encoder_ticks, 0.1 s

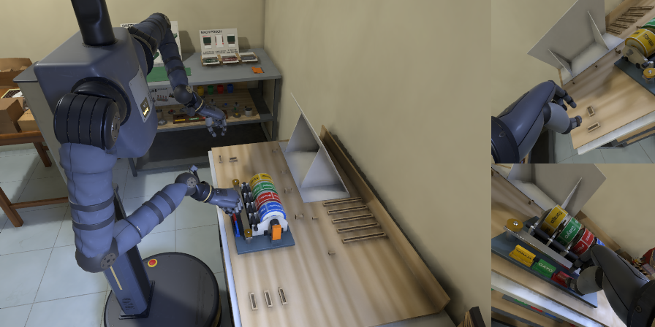R joints -12 16 -50 112 -38 -59 55, 351 -25 75, 22 2 -98, 97 12 22, 2, tips 15 34 125, 16 60 126, 6 43 73, -10 40 65, -21 39 59. L joints -33 90 -31 140 -18 -57 107, 299 331 175, 9 2 -100, -99 -13 -9, 9, tips 15 -30 124, 15 -64 126, 6 -44 75, -9 -40 66, -22 -39 60. Torso joints 846. Base. Camera 358 -786 891, 4 78 -62, 100 -5 -1
1915,2230,1480,3324,1620,1374,2672,2,15,34,125,16,60,126,6,43,73,-10,40,65,-21,39,59,1678,3075,1701,3646,1843,1398,3267,9,15,-30,124,15,-64,126,6,-44,75,-9,-40,66,-22,-39,60,846,0,0,2048

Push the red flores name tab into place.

1916,2230,1481,3341,1628,1361,2659,2,15,35,125,16,59,125,6,43,73,-10,40,66,-21,39,59,1678,3075,1701,3646,1843,1398,3267,9,15,-30,124,15,-65,126,6,-44,75,-10,-40,66,-21,-39,60,846,0,0,2048
